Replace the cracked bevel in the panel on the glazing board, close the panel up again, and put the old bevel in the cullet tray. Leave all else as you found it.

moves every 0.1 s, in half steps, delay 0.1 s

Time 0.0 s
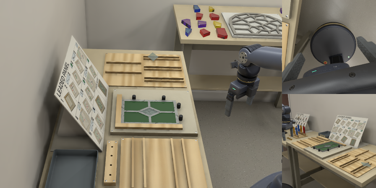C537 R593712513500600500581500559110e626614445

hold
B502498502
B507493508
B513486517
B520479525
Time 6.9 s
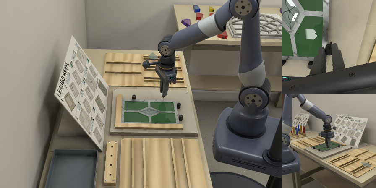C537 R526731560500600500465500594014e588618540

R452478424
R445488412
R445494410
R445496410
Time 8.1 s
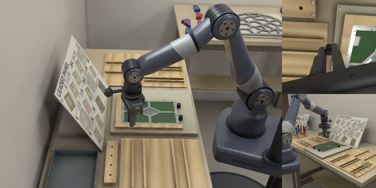C537 R492728505500600501465499594014e565628522

R449498410
R453500415
R458502427
R467508442
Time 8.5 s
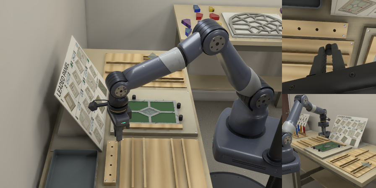C537 R481728485500600501465499594014e556637512

R481518465
R493524489
R500514498
hold
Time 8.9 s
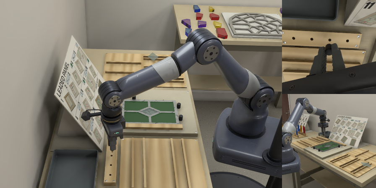C537 R477733479500600500465500594014e550643507

R502498502
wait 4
R502496502
hold
hold
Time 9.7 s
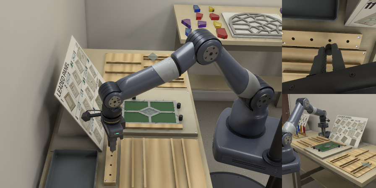C537 R477732479500600500465500594014e550643507

hold
R502500502
R502504502
R502508502
R500510502
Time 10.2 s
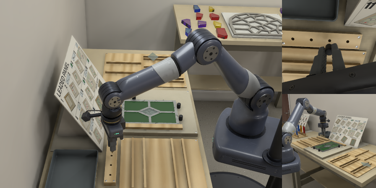C537 R477733479500600500465500594014e550643507

R500510502
R500510502
R500510502
R500510502
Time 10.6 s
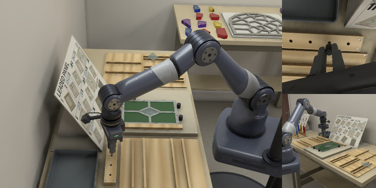C537 R476736479500600500465500594014e549645507

R502510500
R502510500
R502510500
R502510502
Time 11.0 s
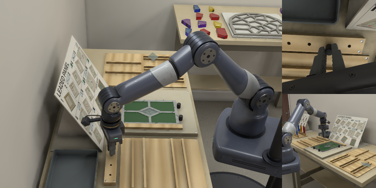C537 R476738479500600500465500594014e549645507

R502508502
hold
hold
R500498502500500500514
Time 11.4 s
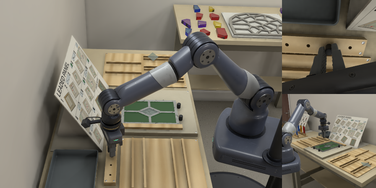C537 R476740479500600500465500594014e548646507

hold
R502498502
hold
hold
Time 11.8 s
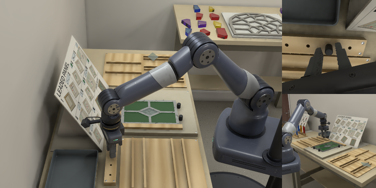C537 R476740479500600500465500594028e548646507

hold
R502486500
R504474502
R506460520
R509454541
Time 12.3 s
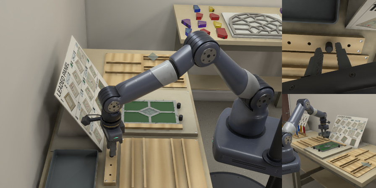C537 R477737479500600500465500594028e549645507

R516468569
R523490590
R524498602
R523496607
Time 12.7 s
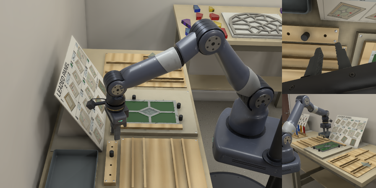C537 R480732496500600500465500594028e553638515

R525494608
R529494606
R529498606
R525500608
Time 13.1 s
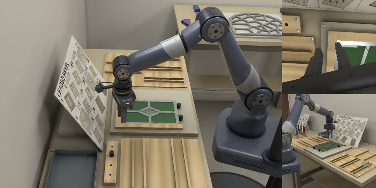C537 R486731522500600500465500594028e559631528

R527500606
R528500604
R526498602
R522496603
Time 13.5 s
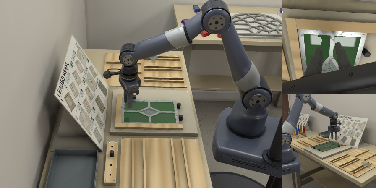C537 R490731542500600500465500594028e562629535

R522496597
R523500582
R518504555
R513506531
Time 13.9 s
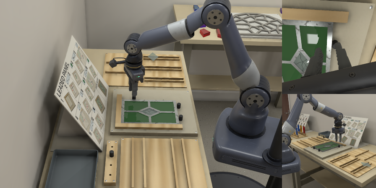C537 R495731561500600500465500594028e565629543

R505506512
R502502502
R502498500500500502500
hold
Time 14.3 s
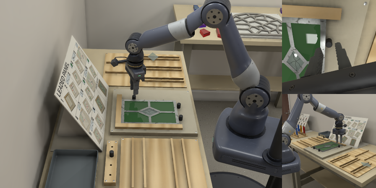C537 R496732564500600500465500594028e565629545

hold
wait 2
R500500500
hold
R502500498
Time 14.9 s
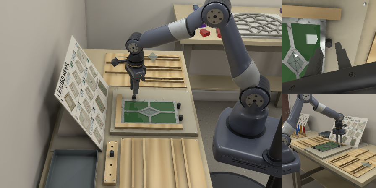C537 R496732564500600500465500594028e565629545

hold
R502498500
hold
R502506500
R502518500
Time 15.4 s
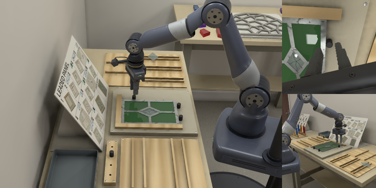C537 R496732564499600500465500594028e565629545

R502528498
R504530498
R504524500
R502516500
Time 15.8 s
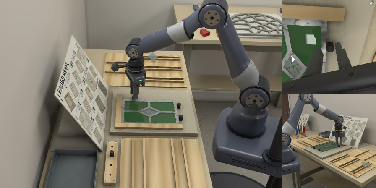C537 R496739563500600500465500594028e562631545

R502508500
hold
hold
R502500500500500500472
hold
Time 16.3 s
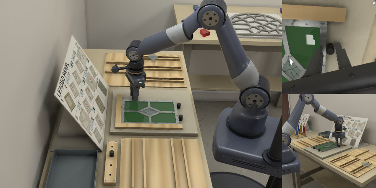C537 R496740563500600500465500594028e562631546

hold
R502498500
hold
hold
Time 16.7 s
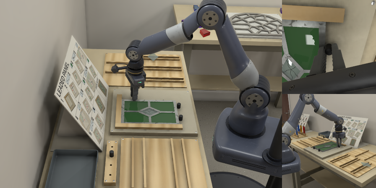C537 R496740564500600500465499594014e562631546

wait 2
R502486496
R502472496
R504458494
R501452486
